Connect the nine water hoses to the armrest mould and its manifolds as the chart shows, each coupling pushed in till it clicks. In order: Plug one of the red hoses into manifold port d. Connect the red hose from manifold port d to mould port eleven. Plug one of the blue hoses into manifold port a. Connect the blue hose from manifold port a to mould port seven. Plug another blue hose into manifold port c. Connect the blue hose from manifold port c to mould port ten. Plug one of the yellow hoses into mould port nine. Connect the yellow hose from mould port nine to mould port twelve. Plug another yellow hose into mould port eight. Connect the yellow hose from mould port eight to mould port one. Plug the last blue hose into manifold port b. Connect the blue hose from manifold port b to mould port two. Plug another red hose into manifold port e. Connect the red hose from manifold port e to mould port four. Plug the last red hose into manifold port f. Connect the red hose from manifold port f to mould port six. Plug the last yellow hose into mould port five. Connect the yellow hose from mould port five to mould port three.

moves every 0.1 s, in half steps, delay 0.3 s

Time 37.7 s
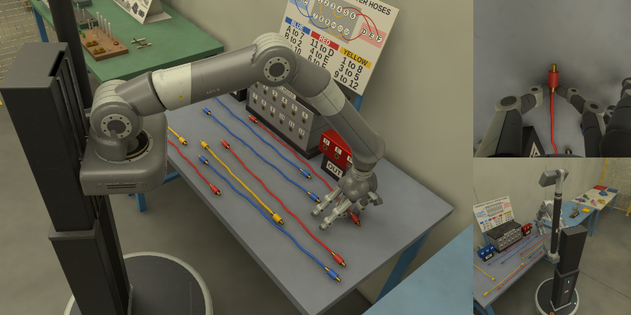C542 R607752467509600500406508467009t500484676i530625657m500516677r470621660e527618464

Rt500522488i500493506m500466481r500497503
Rt500526486i500493506m500462478r500494505
Ri500490508r500494505
R502502501i500493505r500493505
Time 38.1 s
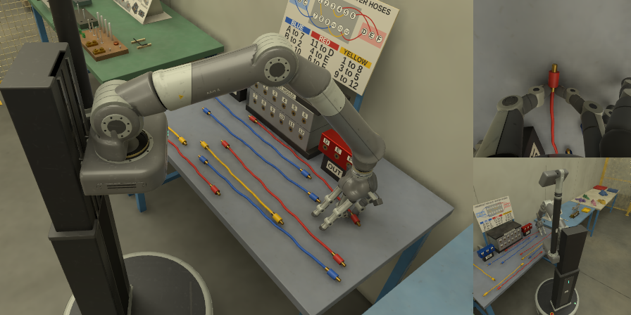C542 R607753467509600500406508467005t500486675i530622660m500514676r470618663e527618464

R502486501497500508500r500494504
R502462504494500513500i500498502r500496503
R499430509493504510500r500495503
R491410518497510505500
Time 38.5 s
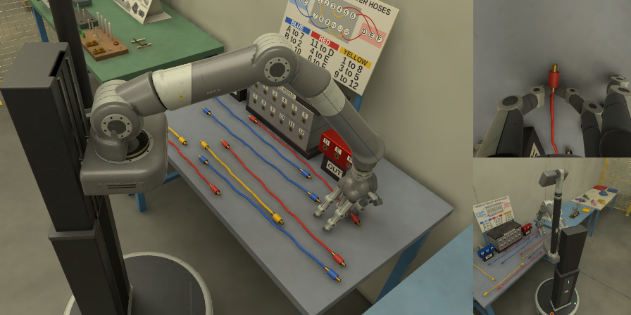C542 R607752467507600499406506466004t500487675i530608670m500514676r470610669e527619464

R480404535496522502500i500499501r500498501
R469410547493528503500i500496502r500497501e463440543
R463410550491522503500e457438541
R457408541491512503500i500498501r500496502
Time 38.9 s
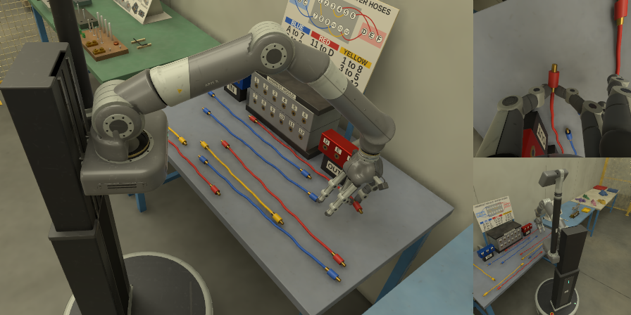C542 R605734471502600495403501475004t500487675i530608670m500514676r470605672e522609470

R453406529491498503500i500497502r500494503
R450404518492488505500i500496502
R449404512492480505500i500497501
R448404507492474502500r500497501
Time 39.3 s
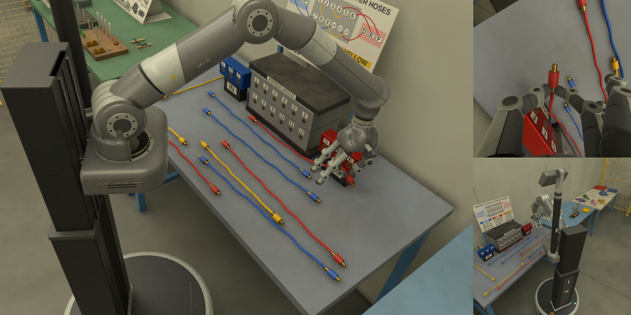C542 R596714479500599489401498484004t500487675i530604672m500514676r470601674e512595477

R447404501492470502500i500497501r500497501
R443406496491470503500i500496502
R438410488490470501500i500495502
R434414481490468501500
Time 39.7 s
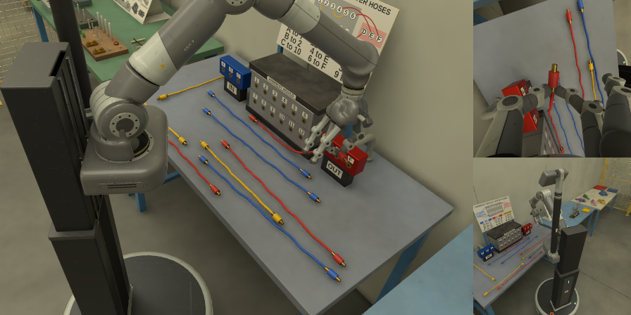C542 R585693481502599484406497466004t500487675i530600674m500514676r470596676e497579477

R426420474490470501500
R425428465490472501500
R422436459491472499500
R420442455491472499500
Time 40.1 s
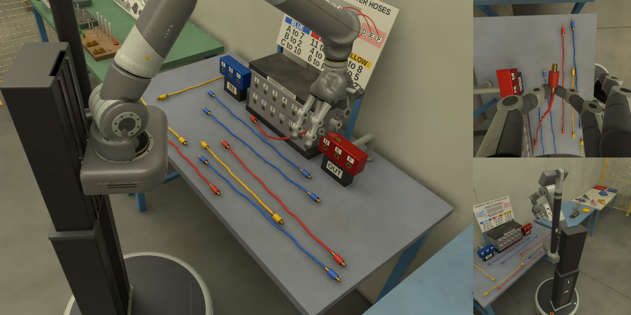C542 R570675477508597478416494446004t500487675i530595676m500514676r470595676e478565472

R421456456491470499500
R430472461491466499500
R447492475491464499500
R462512492494464498500
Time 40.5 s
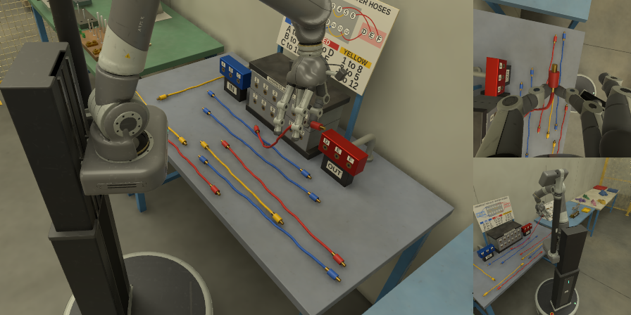C542 R553662468515596475430493429004t500487675i530595676m500513676r470595676e456556461

R478528507494464498500
R490538515494462498500
R497546522497462498500
R504552527498464496500
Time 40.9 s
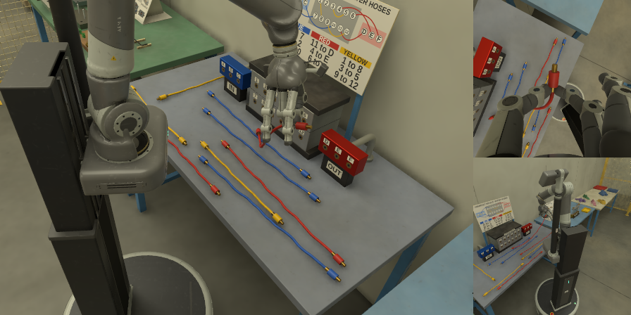C542 R545664465524594476452490413004t500487675i530595676m500513676r470595676e445553454

R508558532498464496500
R512564536499462497500
R520566539499462497500
R523568541501462496500
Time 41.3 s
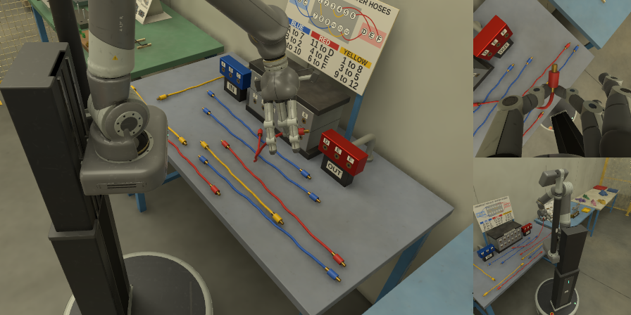C542 R545676471532593481479488403004t500487675i530595676m500513676r470595676e448554456

R524572544501462496500
R524574544501464496500
R527574544502464497500
R530574546502462497500
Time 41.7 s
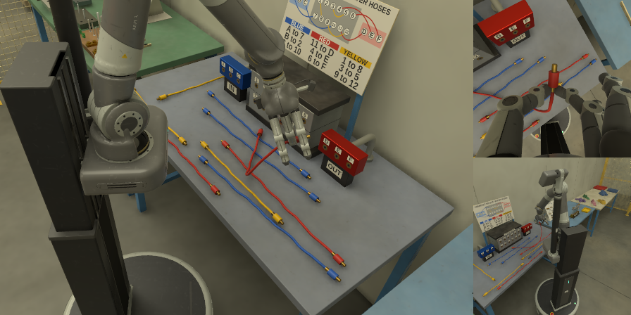C542 R550691481538592491507487401004t500487675i530595676m500513676r470595676e459557464

R530576546502462497500
R530576548502462497500
R534578551503462495500
R538576548503466495500
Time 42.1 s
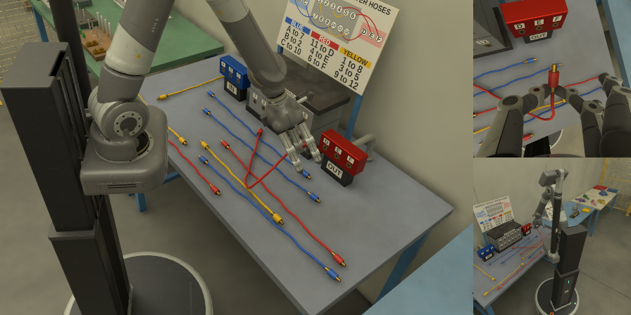C542 R556708491541591502535487407004t500487675i530595676m500513676r470595676e474563473

R540564545502476497500
R540548538501486498500
R531528525501494498500
R522514514501498498500
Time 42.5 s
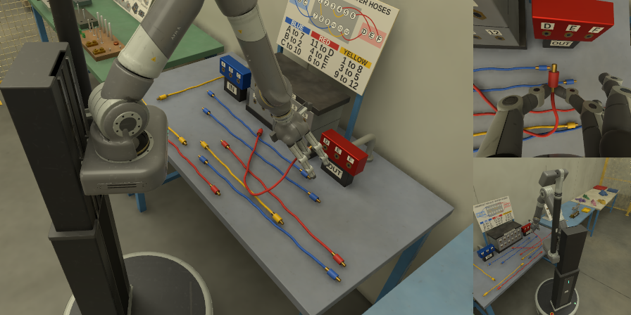C542 R564724502541590513556486418004t500487675i530595676m500513676r470595676e489575481

R511504505
hold
hold
hold
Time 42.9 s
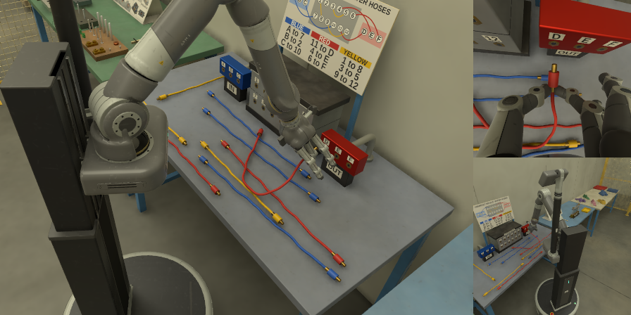C542 R569728506541590514559486420004t500487675i530595676m500513676r470595676e495579483

hold
hold
R500500500
hold
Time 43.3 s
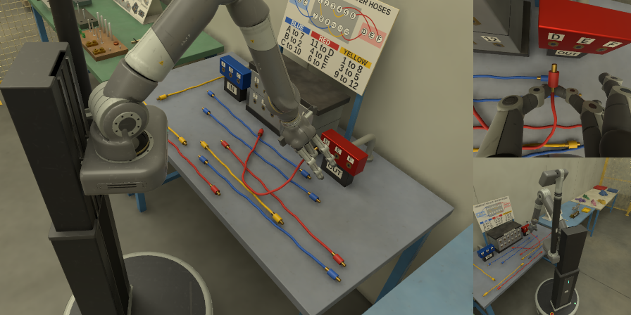C542 R569728506541590515558486420004t500487675i530595676m500514676r470595676e494579483

R501500503
R504502505498500503500
R507500507495500508500
R513498509488502514500e538510439
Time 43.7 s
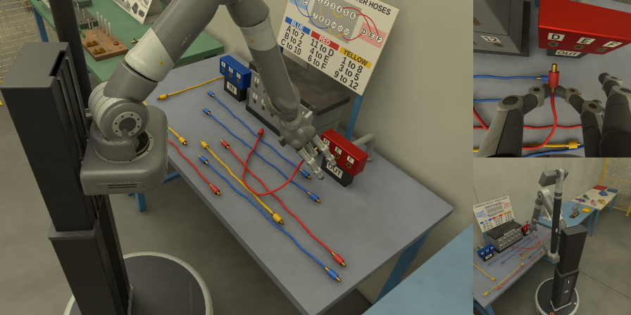C542 R569728506541590515558486420004t500487675i530595676m500514676r470595676e494579483

R518496512486502517500e544518436
R520496513485502519500e543526452
R516500515485502523500
R516500515485502523500
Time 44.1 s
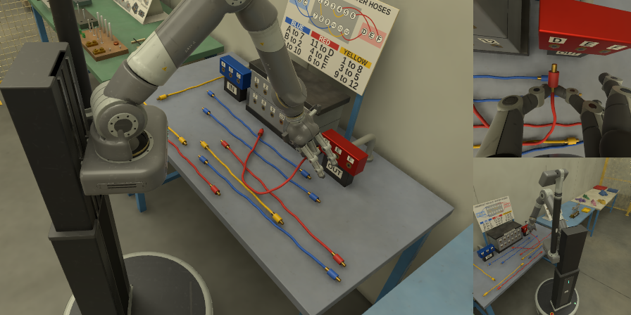C542 R572728508533594507559485420004t500487675i530595676m500514676r470595676e501582473

R516500515485502519500
R513500513488502514500
R508500510493500510500
R504500505497500505500
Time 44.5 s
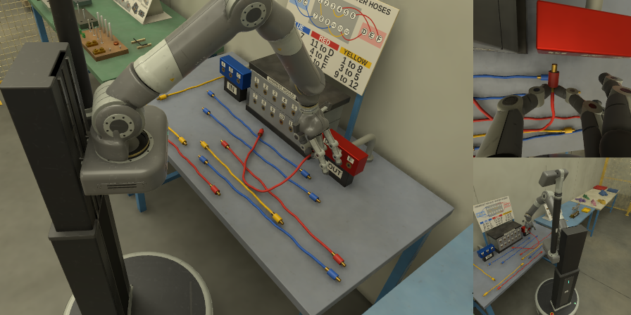C542 R575728511517598495560486421004t500487675i530595676m500514676r470595676e509589471

hold
hold
hold
R503500499499500502500
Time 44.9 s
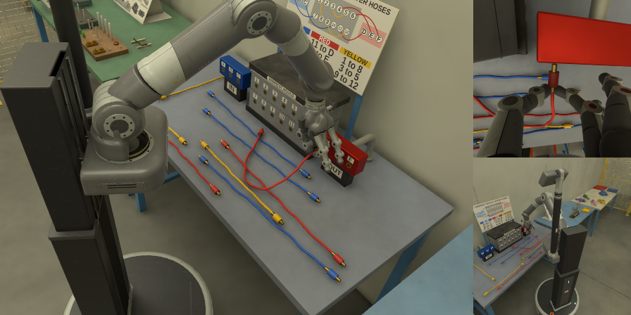C542 R576728512513599492560486421004t500487675i530595676m500514676r470595676e511592472

R504500501497500505500
R507500504
R507498507
R508498505501502498500
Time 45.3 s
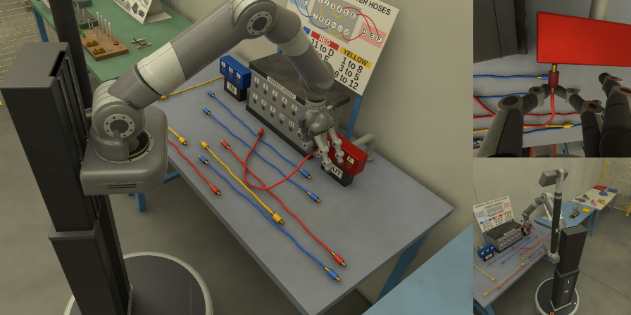C542 R577728512511599491560486421004t500487675i530595676m500514676r470595676e512593472

R508498505502504497500
R508500505502504497500
R510498507503504495500
R513498506503504495500
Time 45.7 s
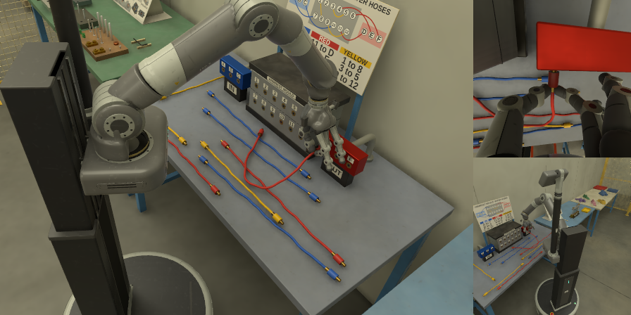C542 R579728513511599491559486420004t500487675i530595676m500513676r470595676e513594473

R514498507503504495500
R514498507
R518496509502500497500
R520496510
